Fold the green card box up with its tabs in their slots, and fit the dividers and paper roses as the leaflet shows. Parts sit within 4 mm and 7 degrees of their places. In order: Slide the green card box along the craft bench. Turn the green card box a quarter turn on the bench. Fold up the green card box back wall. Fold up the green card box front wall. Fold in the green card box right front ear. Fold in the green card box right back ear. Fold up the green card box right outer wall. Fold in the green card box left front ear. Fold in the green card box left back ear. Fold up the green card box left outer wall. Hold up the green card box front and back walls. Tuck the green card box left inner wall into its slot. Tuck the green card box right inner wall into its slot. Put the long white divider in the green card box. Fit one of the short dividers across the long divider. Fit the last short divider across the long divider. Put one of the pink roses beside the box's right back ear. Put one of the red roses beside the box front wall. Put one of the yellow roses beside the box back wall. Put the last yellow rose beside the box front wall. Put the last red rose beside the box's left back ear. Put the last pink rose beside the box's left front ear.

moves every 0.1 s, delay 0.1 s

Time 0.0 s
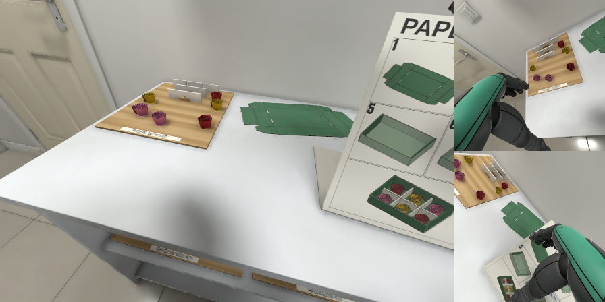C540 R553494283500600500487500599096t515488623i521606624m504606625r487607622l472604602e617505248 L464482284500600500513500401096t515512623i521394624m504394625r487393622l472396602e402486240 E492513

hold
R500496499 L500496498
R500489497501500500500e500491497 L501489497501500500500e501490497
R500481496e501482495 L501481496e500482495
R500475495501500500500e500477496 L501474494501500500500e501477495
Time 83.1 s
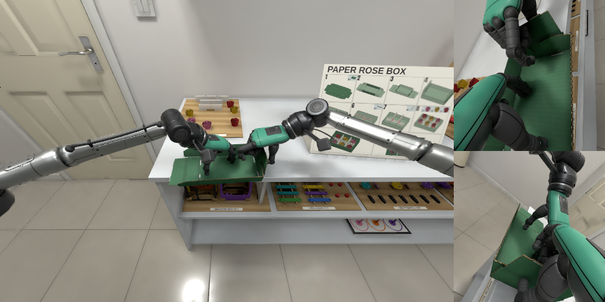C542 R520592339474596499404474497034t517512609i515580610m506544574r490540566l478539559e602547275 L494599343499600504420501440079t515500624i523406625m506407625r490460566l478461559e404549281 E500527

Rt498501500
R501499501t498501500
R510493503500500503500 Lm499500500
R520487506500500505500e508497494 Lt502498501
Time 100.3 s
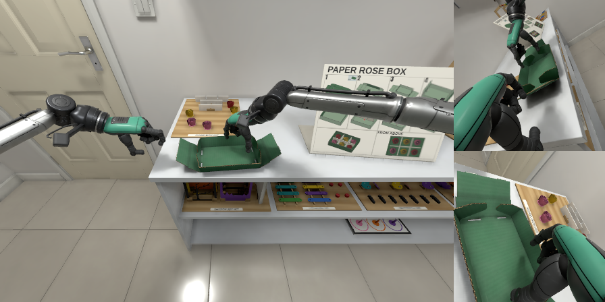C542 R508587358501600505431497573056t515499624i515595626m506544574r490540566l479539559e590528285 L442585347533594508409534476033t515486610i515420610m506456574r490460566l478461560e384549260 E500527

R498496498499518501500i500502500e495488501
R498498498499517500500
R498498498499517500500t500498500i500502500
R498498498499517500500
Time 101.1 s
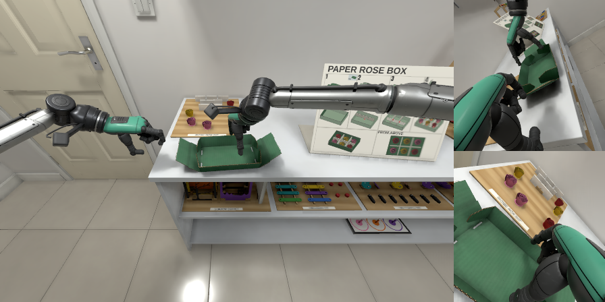C542 R507585357500600501478499598063t515494624i515600625m506544574r490540566l479539559e584522287 L442585347533594508409534476033t515486610i515420610m506456574r490460566l478461560e383549259 E500527

R499499499499516500500t500499500
R499500499499510500500
hold
hold
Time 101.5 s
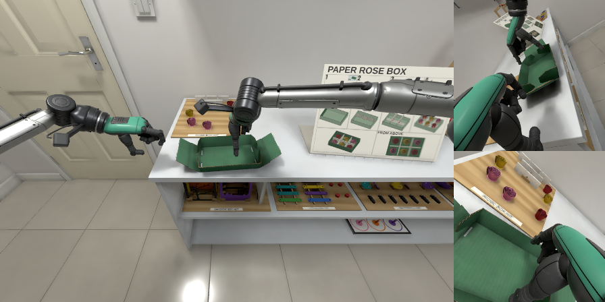C542 R506585357500600500497500600064t515492624i515600626m506544574r490540566l479539559e580521288 L442585347533594508409534476033t515486610i515420610m506456574r490460566l478461560e384549260 E500527

R500499500
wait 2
R500499499 L500499499
L500499498
hold
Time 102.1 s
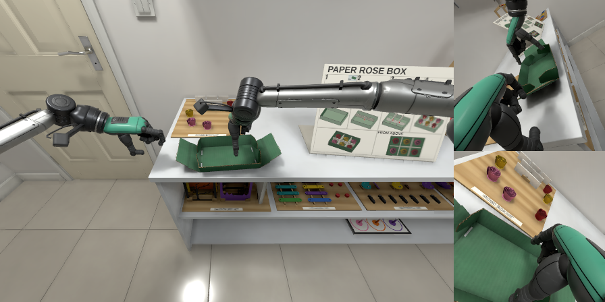C542 R506585356500600500497500600064t515492624i515600626m506544574r490540566l479539559e580521288 L442585346533594508409534476033t515486610i515420610m506456574r490460566l478461560e383549259 E500527

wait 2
Rt500499500i500503499m500500501
Rt500492498i502511496m499504513r500501504l500500502
Rt500483492i503519491m498527535r498507527l501500515
Rt501476486i505526484m498565537r496543548l497520540
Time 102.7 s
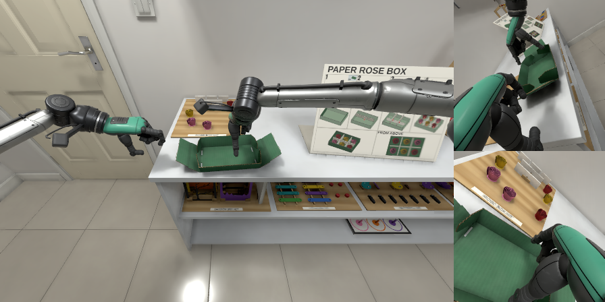C542 R506585356500600500497500600072t515488623i516604624m505545583r490541569l479538561e580521288 L442585346533594508409534476033t515486610i515420610m506456574r490460566l478461560e383549259 E500527

Rt501480485i504522484m499578518r498578536l492562538
Rt498489491i503513489m500555500r501579509l489583508
Rt500496496i502506494r499543493l493564483
Rt500498498i501502498m500509496r500515493l500525484
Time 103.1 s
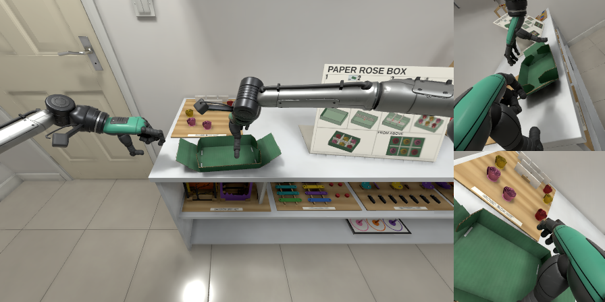C542 R506585356500600500497500600096t514465608i521629608m504624612r489620610l469610598e580521288 L442585346533594508409534476033t515486610i515420610m506456574r490460566l478461560e383549259 E500527

Rt501499498r499507496l501508491
Rt499500499 Lt500501501i500499502
Rt500500499 Lt501505507i499493509
Lt502513512i499484513
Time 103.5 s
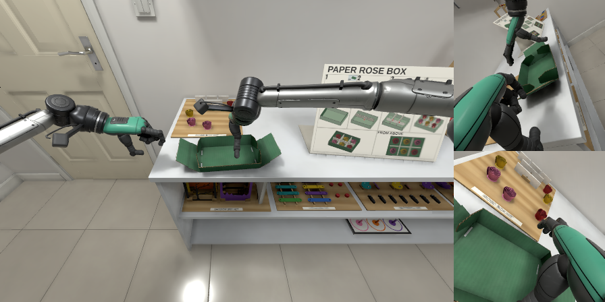C542 R506585356500600500497500600096t515464607i521630607m504630609r488630605l469625584e580521288 L442585346533594508409534476035t515487610i515419612m506456574r490460566l478461560e383549259 E500527

Lt501520512i500479510
Lt498519506i501485504
Lt501513501
Lt499505499i501498499
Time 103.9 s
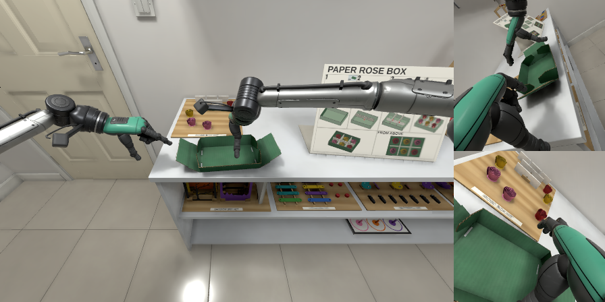C542 R506585356500600500497500600096t515464606i521630607m504630609r488630605l469625583e580521288 L442585346533594508409534476068t515509624i515396624m506456574r490460566l478461560e383549259 E500527

Li500499500
hold
hold
hold
hold
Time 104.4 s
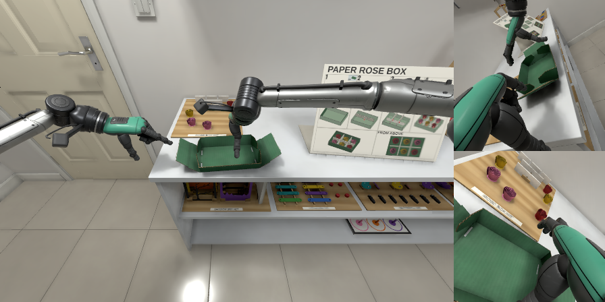C542 R506585356500600500497500600096t515464606i521630607m504630609r488630605l469625583e580521288 L442585346533594508409534476072t515512623i515395624m506456574r490460566l478461560e383549259 E500527

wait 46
R500505502495497500500 L504500494501500498500t500493502i500505502
R500509504491494500500 L508500488502500496500t500487503i500511503m500500499r500500499l500500499
R500506503493495500500 L509501486502499495500t500493501i500505501m501500500r500499500l501500500
L508500486501499494500t500493500i500507500r500500501
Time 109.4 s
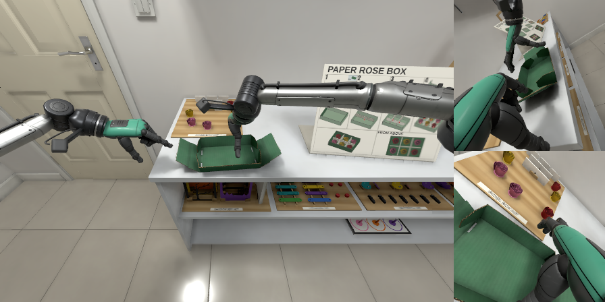C542 R506587357500600492491508599096t515464606i521630607m504630609r488630605l469625583e579522289 L444585343537593510411538477059t515503625i515402626m506456574r490460566l478461559e382549257 E500527

L508500487501500494500t500491499i500509499r500500501
L507500488502500495500t500490500i500510500
L507501487501499495500t500489500i500511500m499500500
L508501487501499495500t500489500i500512500
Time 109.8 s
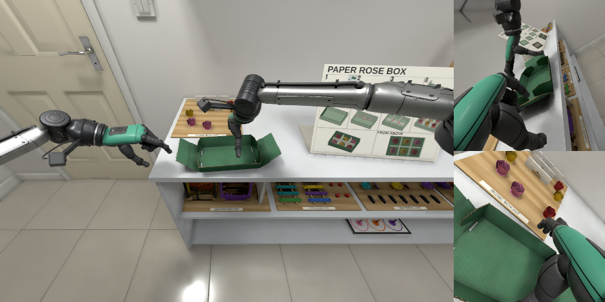C542 R506587357500600491490509599096t515464606i521630607m504630609r488630605l469625583e578523289 L448585338544589512414545476044t515493625i515413626m507456574r490460566l479461560e379550251 E500527

L509501486502500494500t500490500i500511500
L510501484502500494500t500491500i500512500
L514503481501498495500t500491500i500505500
L522504479501497495500t500491500i500507500
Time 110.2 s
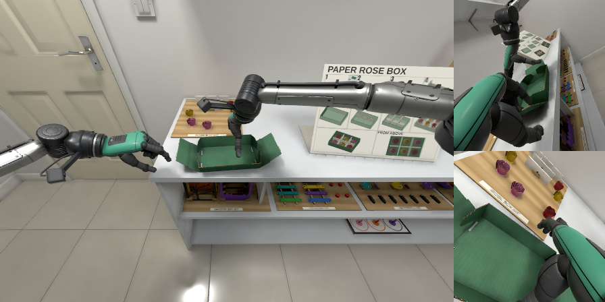C542 R506587357500600491490509599096t515464606i521630607m504630609r488630605l469625583e578523289 L452586331551585515418553477024t515481625i515427626m506457574r490460566l479461560e377549246 E500527

L535506484501494497500t500490500i500506500e497497493
L546507492500490499500t500496500i500506500e501500504
Re500496499 L552506500500487500500t500495500i500506500
L551505505500487500500t500494498i500508498m500500499r500500499l500500499
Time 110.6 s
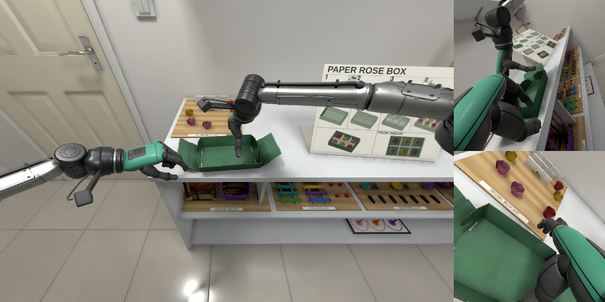C542 R506587357500600491490509599096t515464606i521630607m504630609r488630605l469625583e578523289 L469589326551583521423555467012t515472625i515433626m506457574r490460566l479461560e376548243 E500527

L537501504500491500500t501484495i502516495m500500497r500500497l500500498
L522500502501495500500t500499499i500503499m500500501r500500499l500499500
L514500502501496500500t501495499i501505499m500500499r500500499l500500499
L512501502500496500500t501491497i502509497m500500497r500500497l500500498
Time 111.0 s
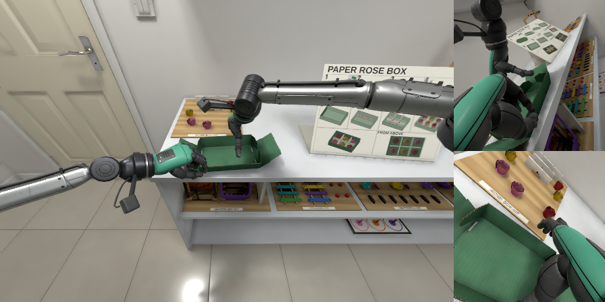C542 R506587357501600491490509599096t515464606i521630607m504630609r488630605l469625583e578522289 L482590328548583527428555459000t516461622i517445623m506457573r490460565l479461558e379548251 E500527

L512502502500497500500t499504501i499496501m500500501r500500501l500500501
L512501502500497500500t499509503i498491503
L513501500m500500502r500500502e505508507
L513501501500497500500t500504501m500500501r500500501e506518504
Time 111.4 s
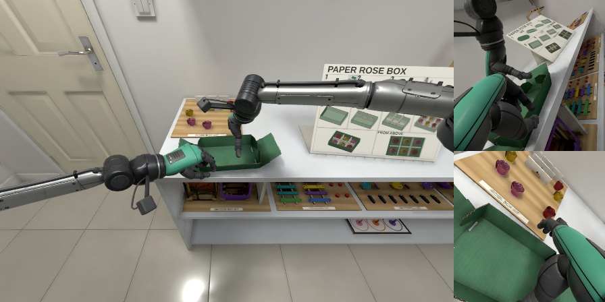C542 R506587357500600491490509599096t515464606i521630607m504630609r488630605l469625583e578522289 L488591329547583529430555455003t515467624i516440625m506457574r490460565l478461559e381545256 E500527

L517501502501495500500e509531502
L522501502501493500500e514538503
L516500502500494500500
L506499502
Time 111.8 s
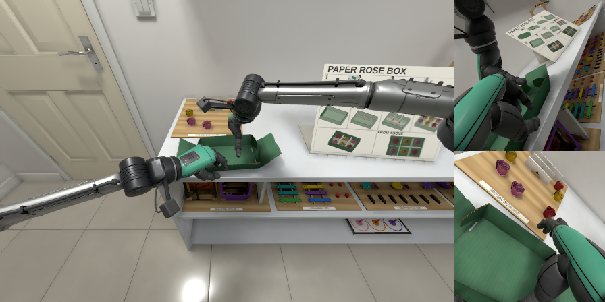C542 R506587357500600491490509599096t515464606i521630607m504630609r488630605l469625583e578522289 L496591329545583533433556450006t515468624i516439625m506457575r490460566l479461560e385557258 E500527

hold
hold
R500504500498500499500 L500502501
R501507500496500499500 L501505503
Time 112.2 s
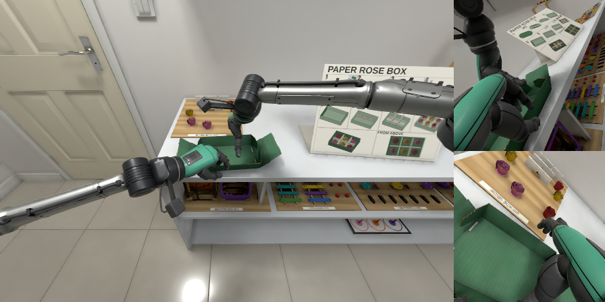C542 R506587357501600491490509599096t515464606i521630607m504630609r488630605l469625583e578522289 L497591330544583533434556450006t515468624i515439625m506457575r490460566l479461560e387560259 E500527

R500508500495500500500 L501507503
R500507501495500500500 L501506503
R500506501496500499500 L502504503
R500506501497500499500 L502504502
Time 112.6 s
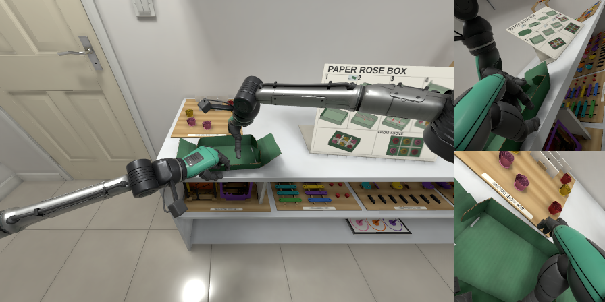C542 R506591357501599483491517598096t515464606i521630607m504630609r488630605l469625583e576524290 L497594331544583533434556450006t515468624i516439625m506457575r490460566l479461560e387561259 E500527

R500506500497500500500 L501504502
R500505499498500500500 L500503502
R501505495 L500503505
R502505490 L500503507
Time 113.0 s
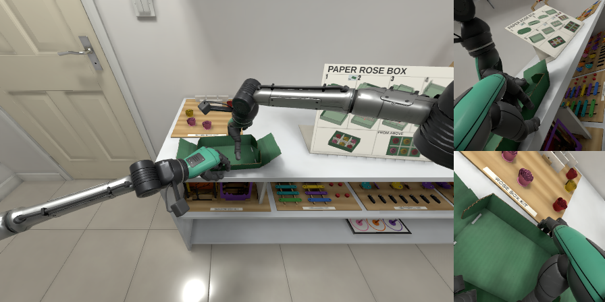C542 R506593357502598480491520597096t515464606i521630607m504630609r488630605l469625583e574526291 L497596332544583533434556450006t515468624i516439625m506457575r490460566l479461560e388562260 E500527

R502503491501500500500 L499502507
R501500495 L499500506i500499500
R500500496502500500500 L499498504
R500502495505500500500 L499498503
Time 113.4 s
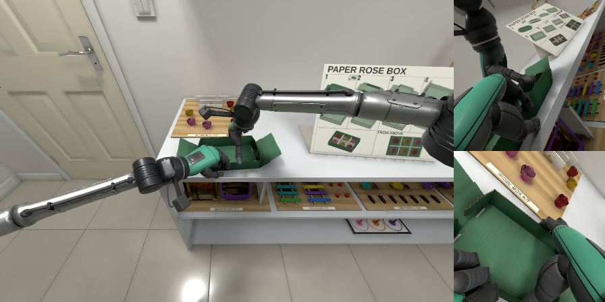C542 R507594354502598481491519598096t515464606i521631606m504630609r488630605l469625583e577526290 L497597335544583533434556450006t515469624i516439625m506457575r490460566l479461560e389561262 E500527

R501506496509500501500i500499501 Li499498500
R501509498511500501500i500498501e508499497 Li499497500
R501509498511500501500e506500498
R500507499509500501500t500503503m500497503r500498502l501497503e505500498
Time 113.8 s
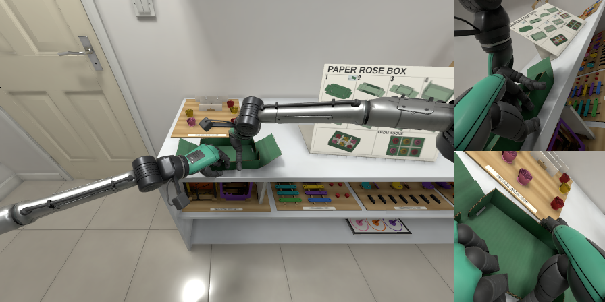C542 R507597353501600495491505599096t515464606i521631606m504630609r488630605l469625583e580525289 L497596336544583533434556450006t515469624i516439625m506457575r490460566l479461560e389560262 E500527

R499503502505500501500t500505505i500499501m500495504r500496504l501496505 Li499497501
R499499506t500501502m500493506r499493506l502494507 Li499496501
R499497508499500500500t500498499m500492507r499489509l502492509 Li500498501
R499496508498500500500t500501500i500498501m500501499r500497502l501498502 Li500501500
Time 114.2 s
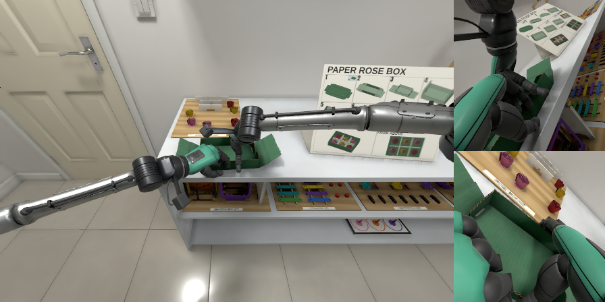C542 R507598355500600501491499600096t515465608i521630607m504625613r487625610l471620589e581525289 L497596336544583534434556450007t515469624i515436626m506457575r490460566l479461560e389560262 E500527

Rt500505503i500497502m500501497r500499500
Rt500505503r500502498
Rt500504503i500498502m500499500r500499500l500500501
Rt500503502r500499500 L500499498
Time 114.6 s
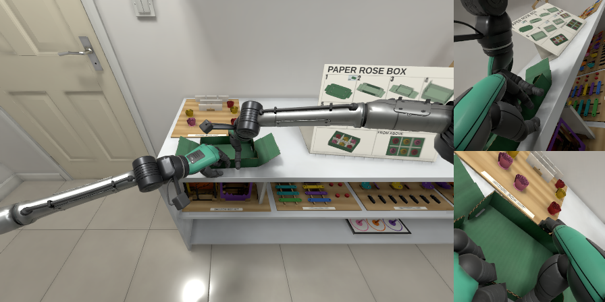C542 R507598357500600500490500600096t515468610i521627609m504625612r487623611l471619590e580525289 L497596336544583533434556450007t515469624i515438626m506457575r490460566l479461560e389561262 E500527

Ri500498501 L498497491
Ri500498502m500499501r500501500 L494495484
L487493485
Ri500499501 L481493490500501500500
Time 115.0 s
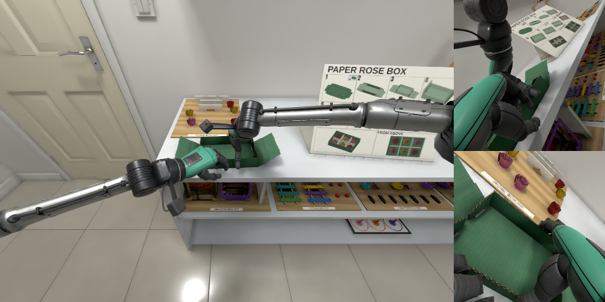C542 R507597357500600500491500600096t515469611i521626610m504624613r487624611l472617593e580525289 L495595331544583533434556450007t515469624i515438626m506457575r490460566l479461560e387560259 E500527

Rt499502502i500498501m500499501r500499501 L483495494500503500500
L488497497500503500500
Rl500500499 L491498498500503500500
Rm500498501r500498501 L491498497500503500500
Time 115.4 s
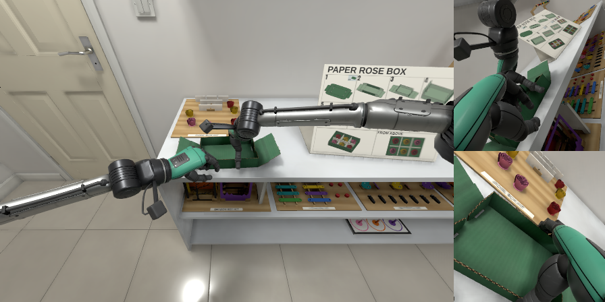C542 R507597357500600500491500600096t515471612i521625610m504623614r487623611l472617593e580525289 L489593329546583532432556452007t515469624i515438626m506457575r490460566l479461560e382553255 E500527

R500499501500501500500t500501501i500498502l499500500 L490497497500503500500e495480499
Rl499501499 L490497497499503500500e495484497
Rt500501501l499501499 L490497499e496489496
Rt500503502i500497502m500498502l500501500 L490498499500502500500e496499492
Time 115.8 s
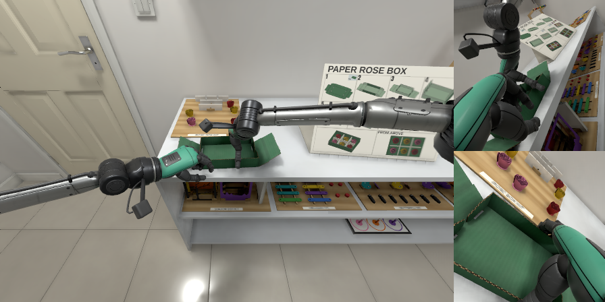C542 R507597357500600500491500600096t515472613i521624612m504622615r487621612l472614595e579525289 L484592328547583530430556455007t515469624i515438626m506457575r490460566l479461560e380545254 E500527

R500500500500501500500t500504502i500497502l499500500 L490498498500503500500
R499500500t500504502i500497502m500497502l500499501 L483498497500505500500
R499500500500502500500t500504502i500497502 L474497496500509500500
R499500501500502500500m500497502 L468496496500512500500
